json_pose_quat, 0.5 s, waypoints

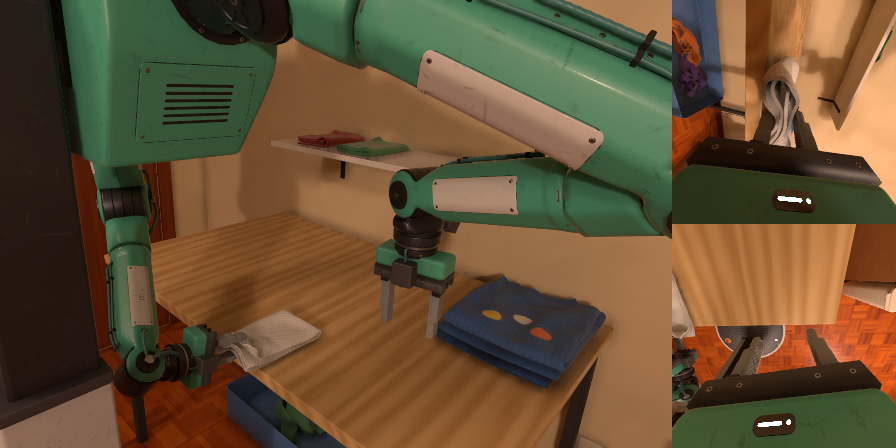R 314 -276 222, 1 -1 -100, 17 -99 1, 66. L 240 85 35, 98 -1 -18, 18 -1 98, 29. Base. Camera -223 -611 584, 69 65 -32, 69 -72 4
{"right": {"position": [0.314, -0.276, 0.222], "rotation": [0.003, 0.997, 0.083, 0.002], "gripper": 0.066}, "left": {"position": [0.240, 0.085, 0.035], "rotation": [0.452, 0.548, 0.541, 0.451], "gripper": 0.029}, "base": [0.000, 0.000, 0.000]}

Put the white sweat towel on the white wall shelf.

{"right": {"rotation": [0.005, 0.997, 0.083, 0.002]}, "left": {"position": [0.214, 0.085, 0.036], "rotation": [0.461, 0.540, 0.533, 0.461]}}
